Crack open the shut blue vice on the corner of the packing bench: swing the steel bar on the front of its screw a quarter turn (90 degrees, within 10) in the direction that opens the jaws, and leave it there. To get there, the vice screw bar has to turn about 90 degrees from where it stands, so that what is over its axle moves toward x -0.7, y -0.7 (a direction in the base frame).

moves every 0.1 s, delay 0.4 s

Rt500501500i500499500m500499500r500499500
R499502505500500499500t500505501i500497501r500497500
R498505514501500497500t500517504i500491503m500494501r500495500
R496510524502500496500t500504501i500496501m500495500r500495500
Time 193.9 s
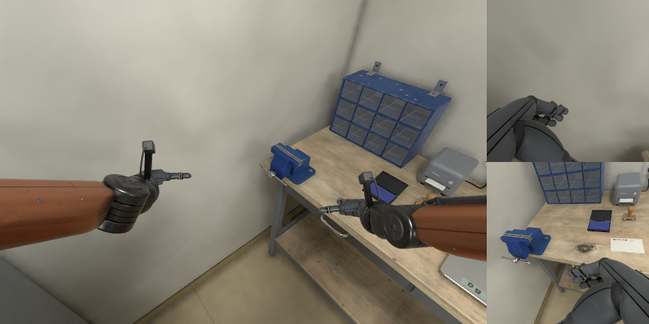C541 R555616345431557546572543554080t513490603i518589604m503590605r489590602e574527256 L457599356556547568582465456081t513510603i518411604m503411605r489410602e432524255

R494514533503500495500t500501500i500496500r500496500
R492518539503499493500t500498498i500499499m500496499r500495500
R491521541504499492500t500501499i500498499m500496500r500495500
R489523542504500492500i500496500m500495500r500495500
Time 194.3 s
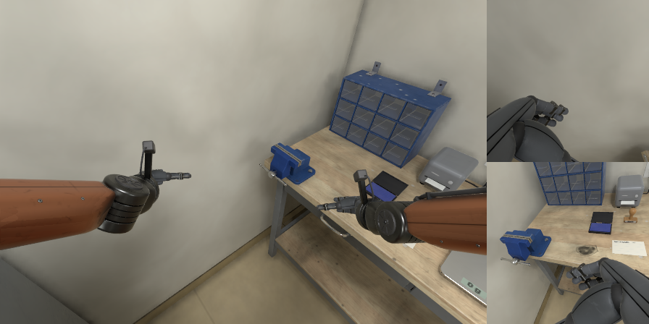C541 R554618349433558546573541555074t512498606i518584606m503586606r490586602e572527260 L457599356556547568583465456081t513510603i518411604m503411605r489410602e432524255

R488524542504500493500t500502499i500495500m500495500r500496500
R487524542504499493500t500504500i500495500m500495500r500495500
R487525541504500492500t500505500i500496500m500495500r500495500e463530537
R486525540504500492500t500505500i500495500m500495500r500495500e461532534
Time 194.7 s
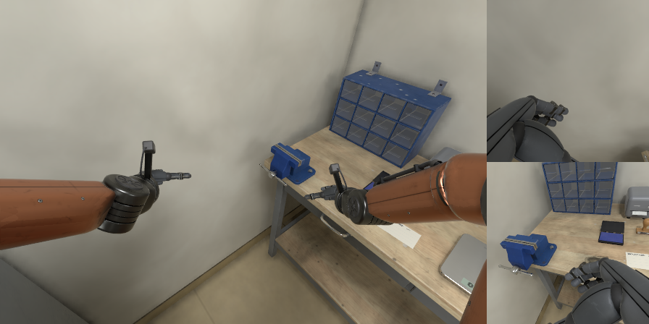C541 R551627368439562549576530557069t513499605i518580605m503580605r490579602e560535282 L457599356556547568583465456081t513510603i518411604m503411605r489410602e432524255

R484525539504500492500t500505500i500495500m500495500r500495500e463536531
R485526539505500493500t500505500i500495500m500495500r500495500e466539527
R485527539505499493500t500505500i500496500m500495500r500496500e467544525
R485526537504499493500t500505500i500497500e469544520
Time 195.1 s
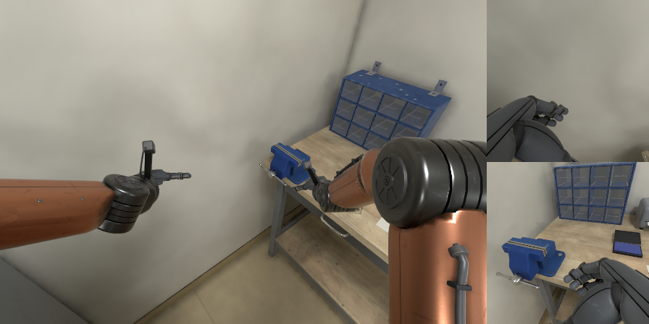C541 R545638387445566551578519559058t513503604i518574605m503574605r490574602e546547299 L457599356556547568583465456081t513510603i518411604m503411605r489410602e432524255

R486523533503500493500t500504500i500497500m500499500
R489519526503500495500t501516498i500491499m500495499
R492513518502500496500t500506500i500496500m500498500
R496507510t500498500i500502500m500500501
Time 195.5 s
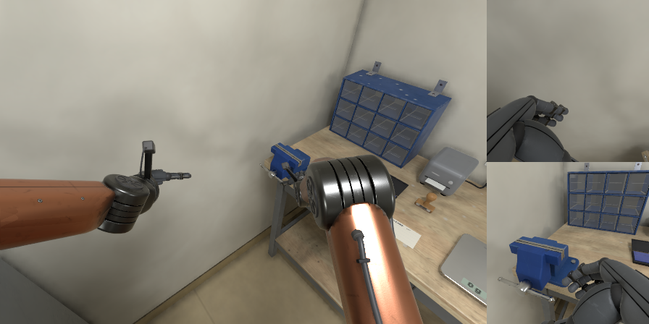C541 R539650404452568555579507561047t513509604i518569605m503569605r490569602e532565309 L457599356556547568583465456081t513510603i518411604m503411605r489410602e432524255

R498502504501500499500m500502501
Rm500501500
hold
hold
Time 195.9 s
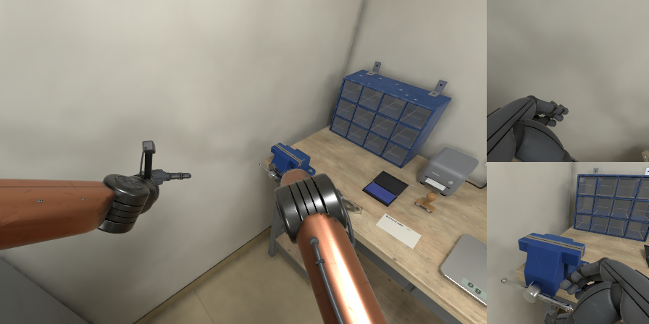C541 R535656412456570556579501561036t513517604i518564605m503566605r490568602e526577312 L457599356556547568583465456081t513510603i518411604m503411605r489410602e432524255

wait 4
R499503503
R497507507
R496511509500501500500
R495513509
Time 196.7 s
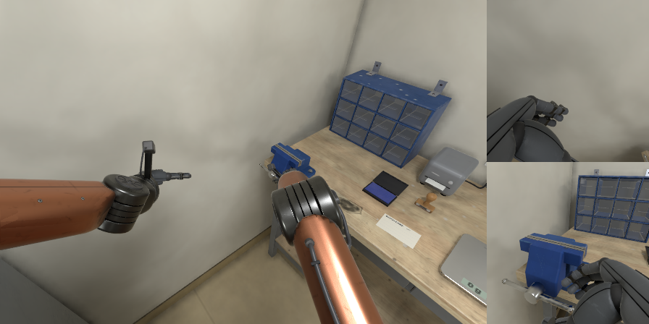C541 R535657413456570557579500561043t513511604i518568605m503567605r490568602e526578313 L457599356556547568583465456081t513510603i518411604m503411605r489410602e432524255

R495516507500501501500
R497517504501501502500
R500518500504500503500
R501518498506500504500
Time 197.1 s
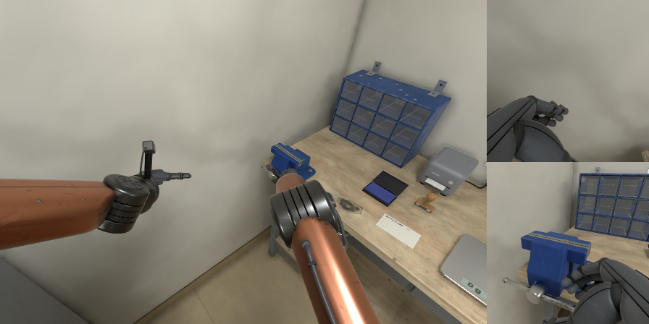C541 R534660416457570557580500560043t513511604i518568605m503567605r490568602e524585314 L457599356556547568583465456081t513510603i518411604m503411605r489410602e432524255

R501522498506500505500
R500522499506500505500
R498522501506500505500r498502501
R496520503506500506500
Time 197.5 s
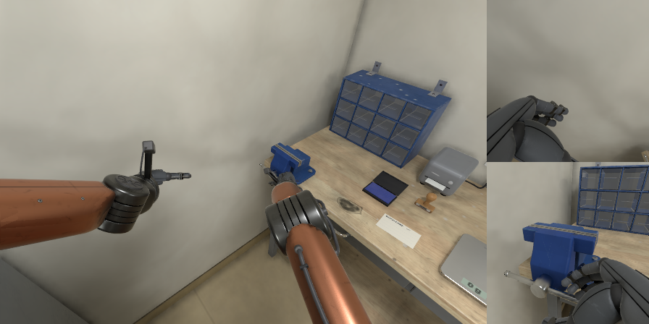C541 R533667418455566560580500560043t513511604i518568605m503567605r491567602e525592316 L457599356556547568583465456081t513510603i518411604m503411605r489410602e432524255

R495520504506500506500
R495519505507500506500r499502500
R494519506507500506500
R493518507507500505500m500501500
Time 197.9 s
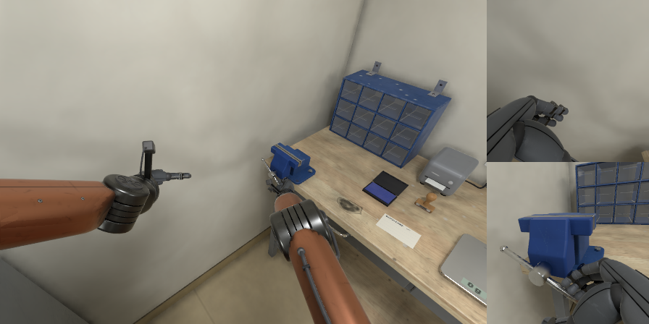C541 R533675418451557566580500559044t513511604i518568605m503567605r490567602e528601316 L457599356556547568583465456081t513510603i518411604m503411605r489410602e432524255

R492514509506499505500
R492511509505500505500r501499500
R494507508504500503500i500504500
R495503505503500502500
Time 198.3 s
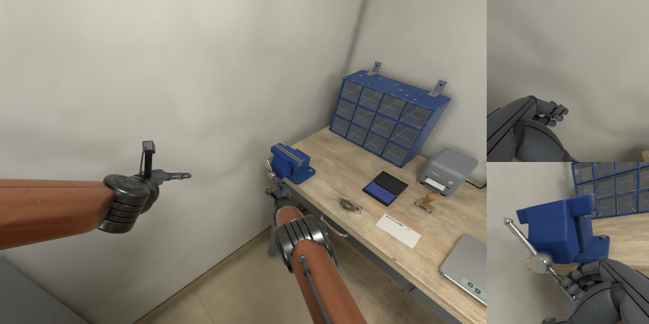C541 R531681421448547571581500559043t513511604i518566605m504567605r489569602e530611316 L457599356556547568583465456081t513510603i518411604m503411605r489410602e432524255

R498501503i500506501
Ri500506501
Ri500506501
Ri500507500
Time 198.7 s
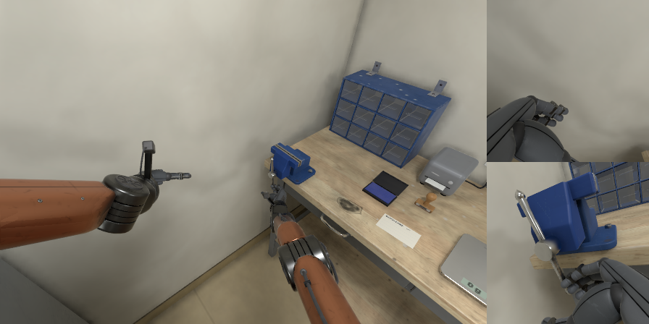C541 R528686424445538574580500559042t513511604i518564605m504568605r489569602e533625313 L457599356556547568583465456081t513510603i518411604m503411605r489410602e432524255

R501498500
R504495494
R507490487t500495500i500513499m500505500r500505500e486465508
R509484478t500493500i500511499m500507500r500507500
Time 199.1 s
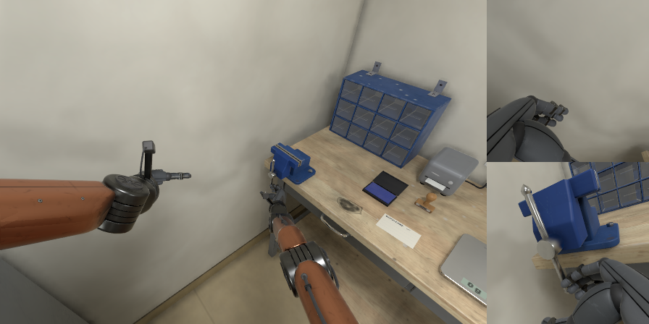C541 R527686425445537575581500559043t513511604i518565606m504568605r490568602e534628312 L457599356556547568583465456081t513510603i518411604m503411605r489410602e432524255

R511480470t500496500i500501500m500504500r500504500
R512477463t500489500i500506500m500511500r500511500
R513475459t500496500i500499500m500504500r500503500
R512478464t500486499i500511499m500514500r500514500
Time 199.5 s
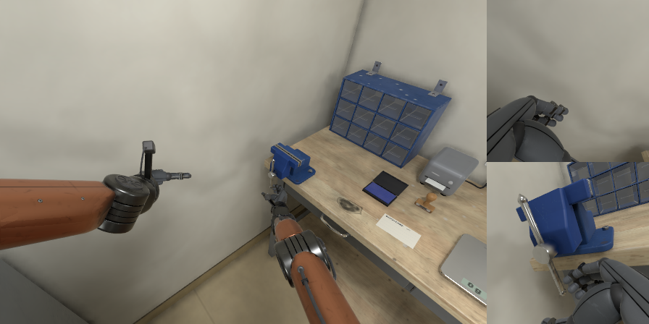C541 R529684420445537575581500559051t513509604i518575605m504570605r490570602e531621314 L457599356556547568583465456081t513510603i518411604m503411605r489410602e432524255

R509483473t500489499i500509499m500511500r500509500e496474498
R505490485
R501496495r500504499
hold
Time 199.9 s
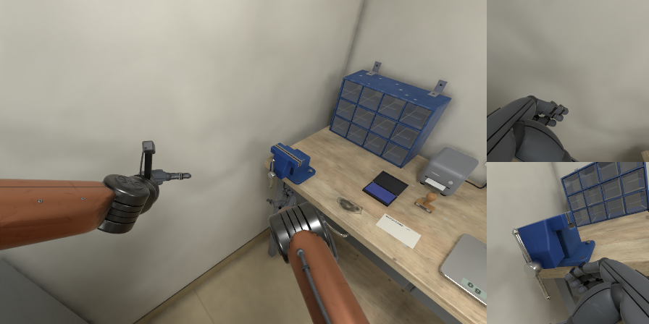C541 R534674404445537575581500559066t512500605i518579605m503579605r490579603e526599316 L457599356556547568583465456081t513510603i518411604m503411605r489410602e432524255

hold
hold
hold
hold
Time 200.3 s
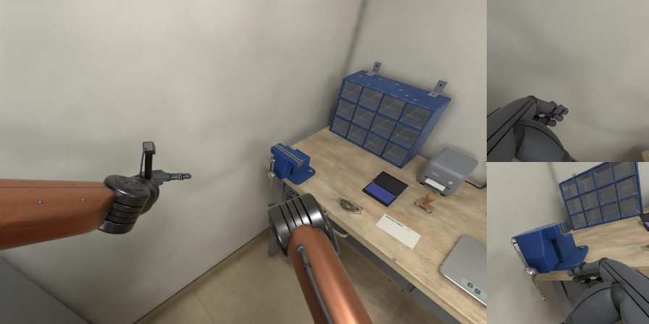C541 R536671399445537575581500559080t512490603i518589604m503589605r490589602e525592315 L457599356556547568583465456081t513510603i518411604m503411605r489410602e432524255

hold
hold
hold
hold
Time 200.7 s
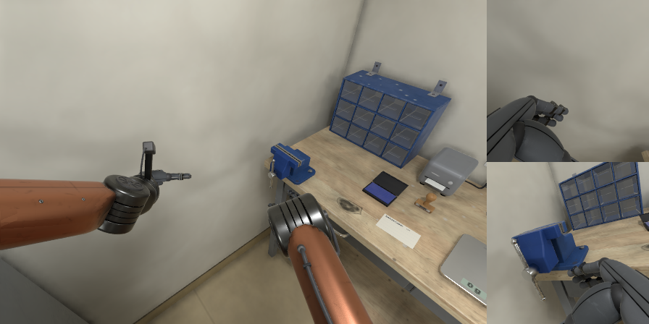C541 R536671399445537575581500559080t512490603i518589604m503589605r489590602e525592315 L457599356556547568583465456081t513510603i518411604m503411605r489410602e432524255

hold
hold
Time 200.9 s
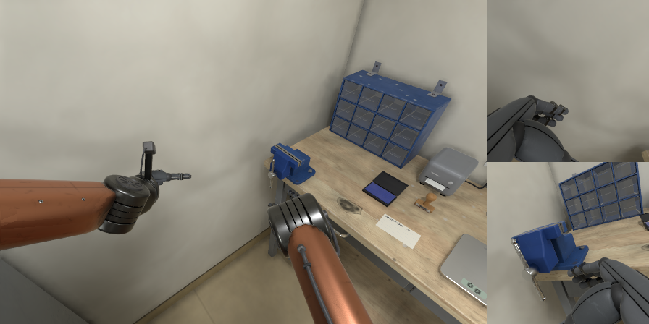C541 R536671399445537575581500559080t512490603i518589604m503589605r489590602e525592315 L457599356556547568583465456081t513510603i518411604m503411605r489410602e432524255

hold
hold
hold
hold
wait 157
done
